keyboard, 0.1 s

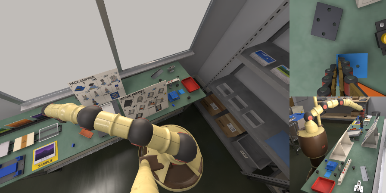R -602 895 231, -1 100 0, 99 1 14, 2. Base. Camera 952, 1 88 47, 100 -1 0

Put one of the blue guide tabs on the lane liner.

> r7 e4 x2
